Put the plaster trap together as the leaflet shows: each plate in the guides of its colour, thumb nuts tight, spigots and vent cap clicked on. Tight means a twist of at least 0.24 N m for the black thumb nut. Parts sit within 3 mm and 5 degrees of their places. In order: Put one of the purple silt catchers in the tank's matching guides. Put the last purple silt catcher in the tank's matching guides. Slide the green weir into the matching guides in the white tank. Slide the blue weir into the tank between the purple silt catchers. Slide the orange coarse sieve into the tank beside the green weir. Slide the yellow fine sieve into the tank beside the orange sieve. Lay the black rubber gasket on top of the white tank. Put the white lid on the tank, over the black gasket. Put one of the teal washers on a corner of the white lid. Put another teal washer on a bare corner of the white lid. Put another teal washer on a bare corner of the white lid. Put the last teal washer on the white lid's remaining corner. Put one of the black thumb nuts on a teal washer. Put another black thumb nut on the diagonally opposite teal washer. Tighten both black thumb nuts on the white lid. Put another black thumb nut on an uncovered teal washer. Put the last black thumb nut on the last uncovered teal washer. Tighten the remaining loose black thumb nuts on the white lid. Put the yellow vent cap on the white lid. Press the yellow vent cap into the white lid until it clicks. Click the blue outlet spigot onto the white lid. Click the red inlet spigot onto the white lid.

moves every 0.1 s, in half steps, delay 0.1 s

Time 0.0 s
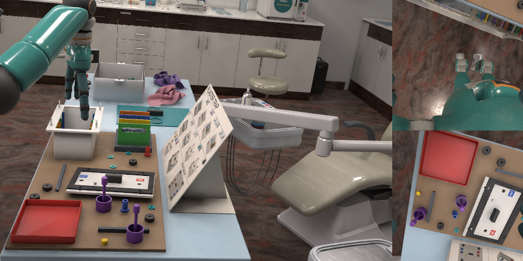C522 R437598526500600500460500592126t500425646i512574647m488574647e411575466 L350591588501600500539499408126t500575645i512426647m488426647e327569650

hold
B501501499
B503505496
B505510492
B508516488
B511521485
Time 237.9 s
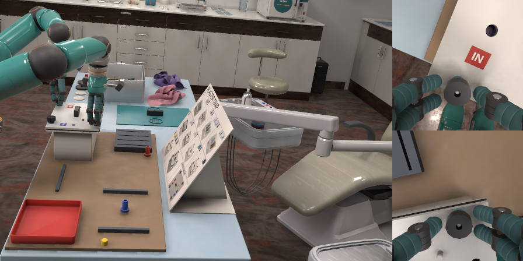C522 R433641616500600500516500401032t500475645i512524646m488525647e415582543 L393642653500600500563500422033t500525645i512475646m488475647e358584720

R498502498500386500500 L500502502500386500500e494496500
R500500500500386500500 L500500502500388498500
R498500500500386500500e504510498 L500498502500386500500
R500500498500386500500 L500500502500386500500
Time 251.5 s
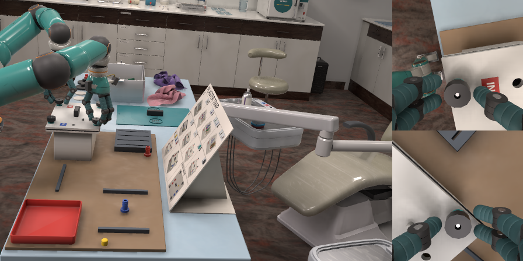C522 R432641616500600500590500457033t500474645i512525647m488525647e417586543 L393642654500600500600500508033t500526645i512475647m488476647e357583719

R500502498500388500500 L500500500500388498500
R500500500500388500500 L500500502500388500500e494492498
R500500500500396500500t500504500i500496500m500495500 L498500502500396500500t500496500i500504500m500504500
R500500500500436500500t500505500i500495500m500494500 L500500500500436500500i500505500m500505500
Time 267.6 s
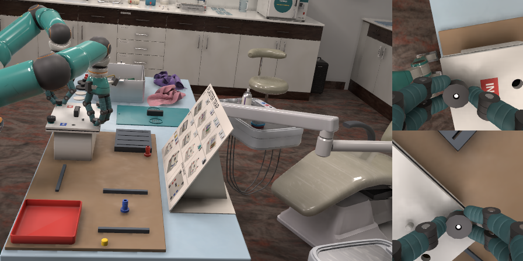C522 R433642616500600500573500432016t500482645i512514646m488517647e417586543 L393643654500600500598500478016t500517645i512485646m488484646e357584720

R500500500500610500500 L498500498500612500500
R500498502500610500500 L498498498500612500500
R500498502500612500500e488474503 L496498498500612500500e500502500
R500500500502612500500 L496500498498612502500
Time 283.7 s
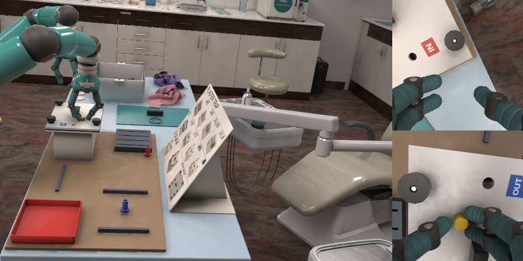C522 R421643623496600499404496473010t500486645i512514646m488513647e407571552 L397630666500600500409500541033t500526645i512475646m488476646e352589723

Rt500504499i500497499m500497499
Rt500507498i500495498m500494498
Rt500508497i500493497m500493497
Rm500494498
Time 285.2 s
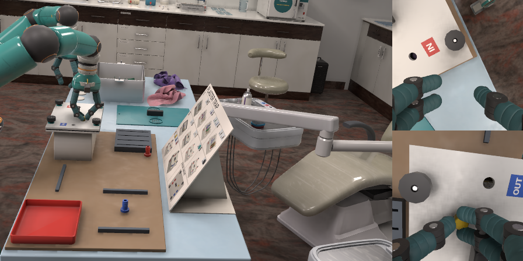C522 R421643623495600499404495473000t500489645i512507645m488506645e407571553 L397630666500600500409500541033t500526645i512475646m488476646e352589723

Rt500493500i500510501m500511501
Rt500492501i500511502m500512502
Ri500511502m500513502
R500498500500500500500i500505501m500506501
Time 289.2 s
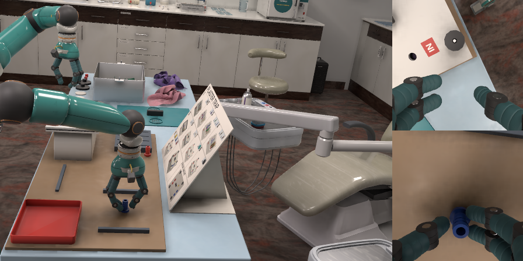C522 R468670536500600500404500473016t500483646i512517647m488517646e409591496 L397630666500600500409500541033t500526645i512475646m488476646e352589723

Rt500503500i500497500m500498500
Rt500501500i500499500
Rt500503499i500497499m500498499
Rt500508497i500493498m500494498
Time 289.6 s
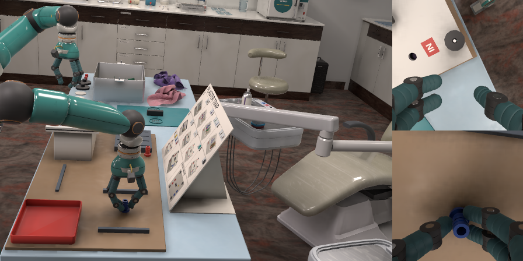C522 R468670536500600500404500473010t500487645i512514646m488514646e409591496 L397630666500600500409500541033t500526645i512475646m488476646e352589723

Rt500510496i500492497m500492498
hold
R500496502i500494498
R496482506t500507497m500494498
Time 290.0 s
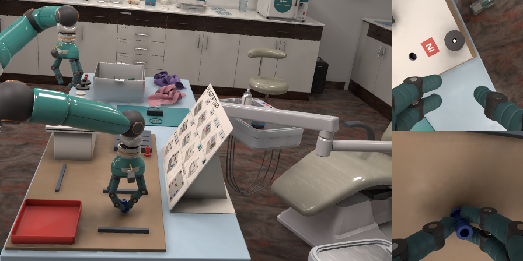C522 R468670536500600500404500473003t500490644i512511646m488511646e409591496 L397630666500600500409500541033t500526645i512475646m488476646e352589723

R487466517
R470462542i500494498
R452462567e493462518
R443462583e493458524
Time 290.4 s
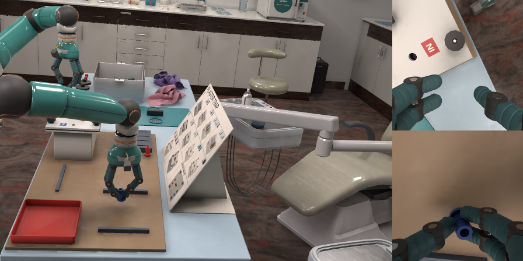C522 R464664542500600500404500473003t500490644i512511646m488511646e407588497 L397630666500600500409500541033t500526645i512475646m488476646e352589723

R439460589
R437462589
R437462589
R437460589
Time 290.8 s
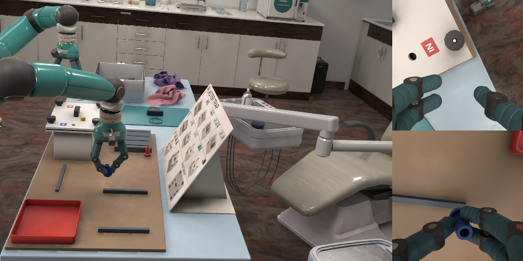C522 R449654563500600500404500473003t500490644i512511646m488511646e407578505 L397630666500600500409500541033t500526645i512475646m488476646e352589723

R439460587
R439460587e497464552
R437462589
R437460591
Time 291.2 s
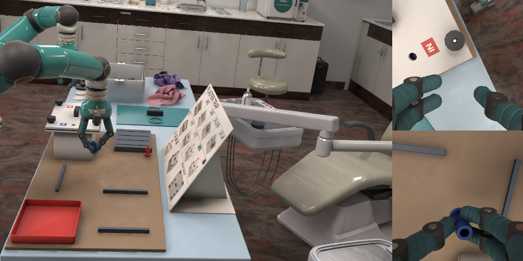C522 R437647580500600499404500473003t500490644i512511646m488511646e407573513 L397630666500600500409500541033t500526645i512475646m488476646e352589723

R439462589
R439460589
R439462587e484470569
R439462585
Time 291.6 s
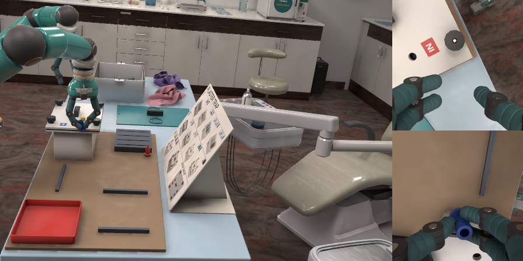C522 R424638599500600499404500473003t500490644i512511646m488511646e406566527 L397630666500600500409500541033t500526645i512475646m488476646e352589723

R446468577
R461490556
R476510533
R491512514
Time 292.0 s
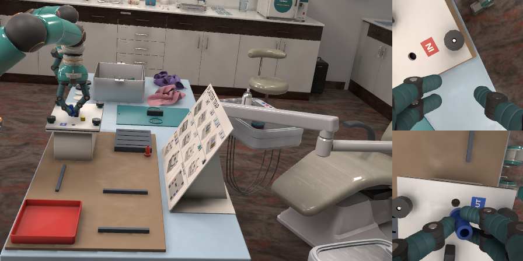C522 R413634614500600499404500473003t500490644i512511646m488511646e402562541 L397630666500600500409500541033t500526645i512475646m488476646e352589723

R498506504502500500500
hold
hold
R506508494500500508500
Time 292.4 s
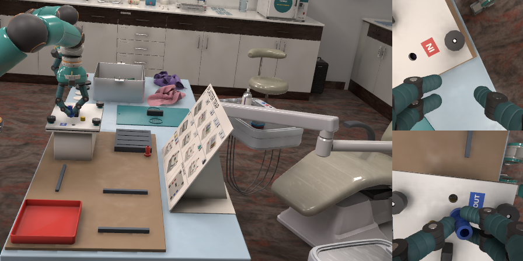C522 R413635615500600500404500473003t500490644i512511646m488511646e402562542 L397630666500600500409500541033t500526645i512475646m488476646e352589723

R515516489497500514500
R519520487497500518500
R517518489497500516500
R510516493497500510500
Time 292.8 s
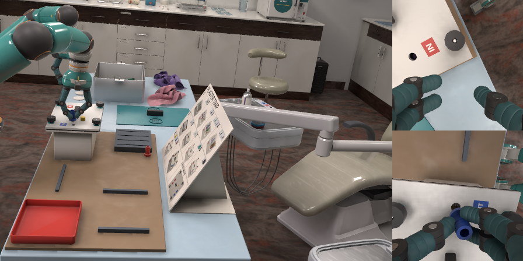C522 R415638613490599499404490473003t500490644i512511646m488511646e406567542 L397630666500600500409500541033t500526645i512475646m488476646e352589723

R504516496498500506500
R500516498
R500516498500500500500
R500514500t500506498
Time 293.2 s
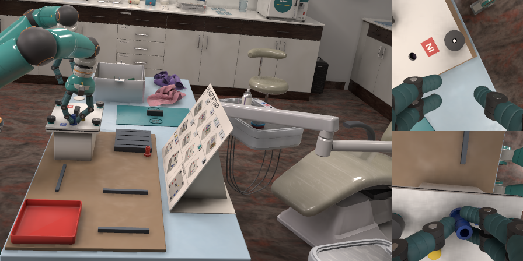C522 R416642612486599497405486473003t500490644i512511646m488511646e408570542 L397630666500600500409500541033t500526645i512475646m488476646e352589723

R500516500
R500516500
hold
R502510500
R500504500t500508497
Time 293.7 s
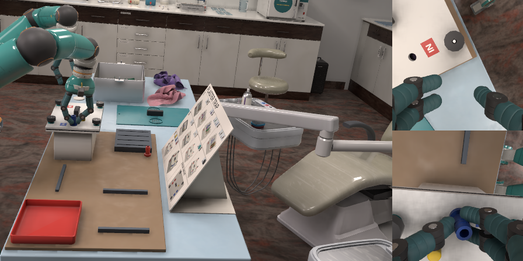C522 R416642612486599498405486473003t500490644i512511645m488511645e408570542 L396630666500600500409500541033t500526645i512475646m488476646e352589723

R500500500
R500494500
hold
hold
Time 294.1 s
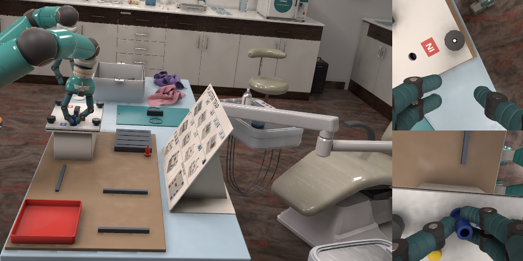C522 R416642612486599497405486473003t500490644i512511646m488511646e408570542 L397630666500600500409500541033t500526645i512475646m488476646e352589723

Rt500506497m500495498
Rt500505498i500495498m500496498
Rt500504499i500496499m500497499
Rt500501500i500499500m500499500
Rt500499500i500501500m500501500
Rt500498500i500502500m500502500
Rt500497499i500503499m500503499
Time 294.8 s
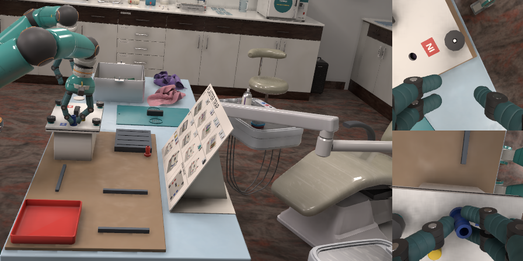C522 R416641612486599498405486473006t500489645i512512646m488512646e408570542 L397630666500600500409500541033t500526645i512475646m488476646e352589723

Rt500496500i500504500m500504500
Rt500493500i500507500m500507500
Rt500493501m500505501
hold
